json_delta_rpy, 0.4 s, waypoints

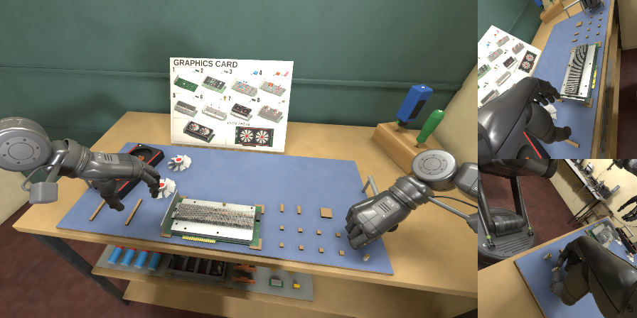R 425 -224 15, -5 7 -100, -50 86 9, 0, tips 17 34 105, 19 56 107, 6 43 71, -10 40 63, -21 39 56. L 412 291 121, 0 0 -100, -65 76 -1, 58, tips 15 -10 124, 21 -83 126, 4 -83 125, -12 -84 122, -27 -85 109. Base. Camera 146 13 515, 73 12 -68, 14 -99 -2

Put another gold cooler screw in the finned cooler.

{"right": {"position": {"x": -0.1, "y": 0.2, "z": 3.0}, "thumb": {"thumb_x": 0.1, "thumb_y": -0.5, "thumb_z": 0.0}, "index": {"index_x": 0.1, "index_y": -0.5, "index_z": -0.6}, "middle": {"middle_x": 0.0, "middle_y": 0.0, "middle_z": -0.3}, "ring": {"ring_x": 0.0, "ring_y": 0.8, "ring_z": -0.7}, "little": {"little_x": 0.2, "little_y": -0.1, "little_z": 0.4}}, "left": {"position": {"x": -0.1, "y": -0.1, "z": 0.1}, "thumb": {"thumb_x": 0.0, "thumb_y": -0.1, "thumb_z": 0.0}, "index": {"index_x": 0.0, "index_y": -0.9, "index_z": 0.0}, "middle": {"middle_x": 0.0, "middle_y": -0.1, "middle_z": 0.0}, "ring": {"ring_x": 0.0, "ring_y": -0.2, "ring_z": 0.0}, "little": {"little_x": 0.1, "little_y": -0.1, "little_z": 0.0}}}
